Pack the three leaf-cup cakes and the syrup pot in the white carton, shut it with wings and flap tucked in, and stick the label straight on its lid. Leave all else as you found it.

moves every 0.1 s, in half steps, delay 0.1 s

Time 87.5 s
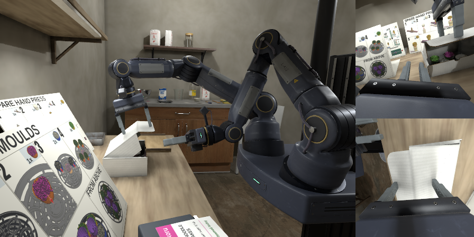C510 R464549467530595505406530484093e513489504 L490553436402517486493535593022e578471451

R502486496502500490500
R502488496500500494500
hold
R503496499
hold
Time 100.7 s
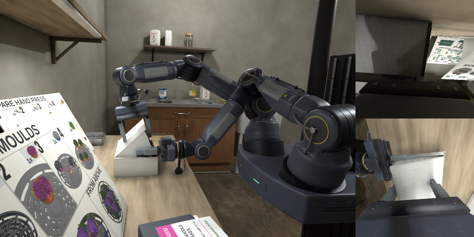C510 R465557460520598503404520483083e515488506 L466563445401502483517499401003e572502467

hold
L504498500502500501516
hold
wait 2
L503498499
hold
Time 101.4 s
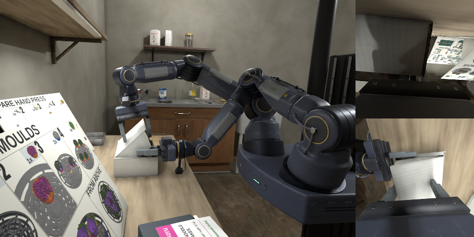C510 R465557460520598503404521483083e515488506 L466563445401502483517500401019e572501467

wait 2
L509498499
L520498500
L532498502
L539496505
L549496507e525484502
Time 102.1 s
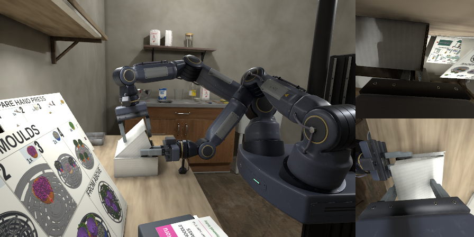C510 R465557460520598503404521483083e515488506 L472563446401502483517500401019e576500467

Re496510505 L557498509
L562498508
L562496506
L552490500
L541484491
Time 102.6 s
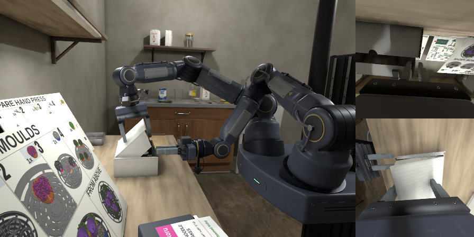C510 R465557460520598503404521483083e514489506 L486562448401502483517500401019e586496468

L524480484
L508478480
L501482481
L502488486
L504492491
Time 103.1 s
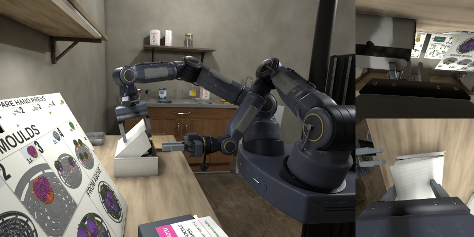C510 R465557460520598503404521483083e514489506 L489558444401502483517500401019e588492467

hold
hold
hold
R503502499499500502500
R504504500498500504500
R505506498499500508500
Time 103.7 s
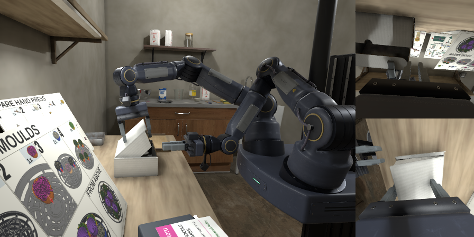C510 R466557460519598502403519483083e515488507 L489558444401502483517500401019e588491467

R507508499498500510500
R507510499498500514500
R507512499498500516500
R507514499498500516500
R507512499496500516500
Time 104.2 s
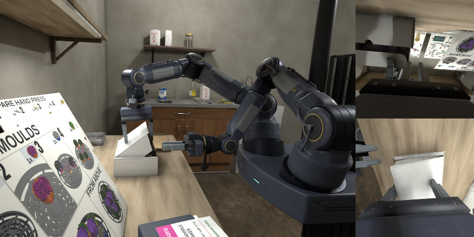C510 R467560460506600500402506483082e518484512 L489558444401502483517500401019e588491467

R505512498496500514500
R505510498497500512500
R503508499499500508500
R503506499500500506500
R503504499
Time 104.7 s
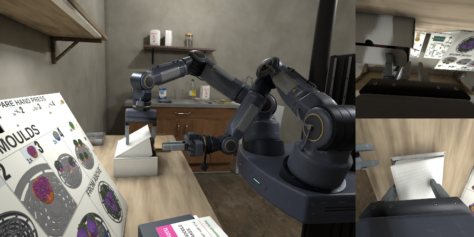C510 R467562460496600498402496483082e521481516 L489558444401502483517500401019e588491467

hold
hold
R503504499500500504500
R504508500499498508500
R504510500498498510500
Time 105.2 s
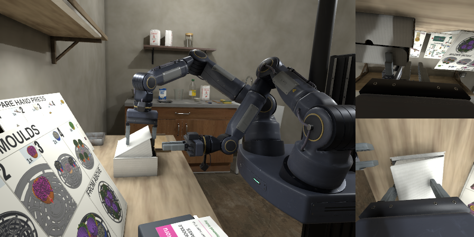C510 R468563460493600498402493483083e522481516 L489558444401502483517500401019e588491467

R504510500498498510500
R504510500498500510500
R504510500499500508500
R504510500500498506500
R504508500500498504500
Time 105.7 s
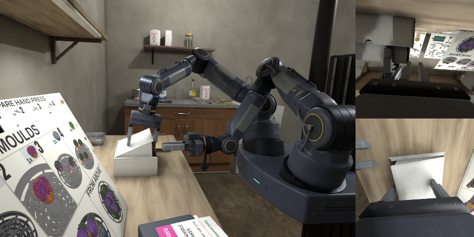C510 R468565460484599496403483482083e524478518 L489558444401502483517500401019e588491467

hold
hold
hold
R506504500502500494506
R511506500502500490500
R511506500502500490500
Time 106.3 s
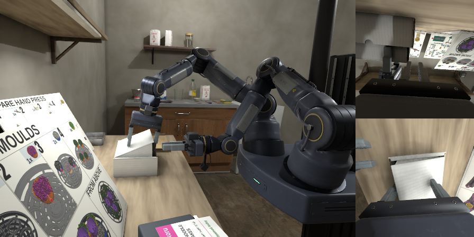C510 R469565460485599496403484482090e524478519 L489558444401502483517500401019e588491467

hold
hold
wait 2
R509508499504500491506
R513510501504500486500
R513508501
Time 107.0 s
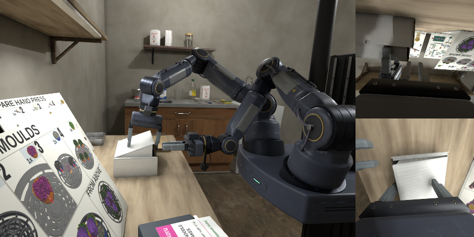C510 R470566460489599497402488482090e523479518 L489558444401502483517500401019e588491467

hold
hold
hold
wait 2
R509504499501500492506
R513506501503500488500
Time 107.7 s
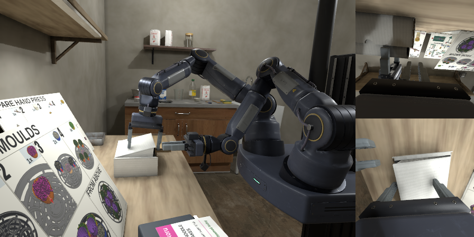C510 R471566461491600497402491482097e523480518 L489558444401502483517500401019e588491467

hold
hold
R503502499
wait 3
R504504500502500494500
R504506500501500492500
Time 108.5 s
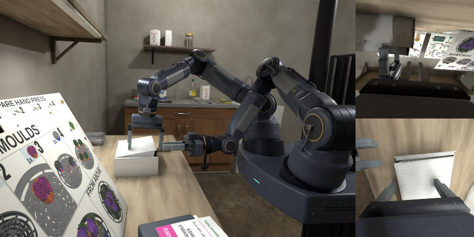C510 R472567461495600498402495482103e522481517 L489558444401502483517500401019e588491467

R503506499501500492500
R503506499
R503506499502500496500
R503506499502500496500
R503504499
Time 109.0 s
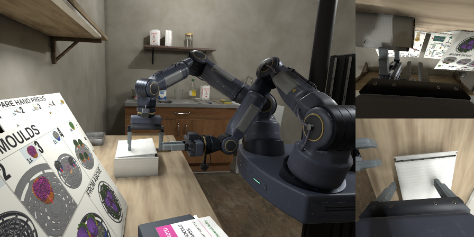C510 R472568461499600499402498482103e521482517 L489558444401502483517500401019e588491467

hold
hold
R503494499
R503484499
R500468500
R497458503
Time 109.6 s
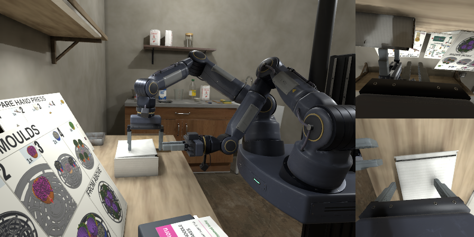C510 R472566461500600499402500482103e522481517 L489558444401502483517500401019e588491467

R485466515
R478482528499500502500
R471496533498500504500
R471500533500500504500
R473500528500500504500
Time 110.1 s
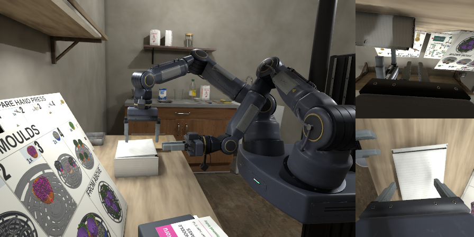C510 R466561467498600499402498481103e523481519 L489558444401502483517500401019e588491467

R483500519e497512512
R492498510
hold
hold
hold
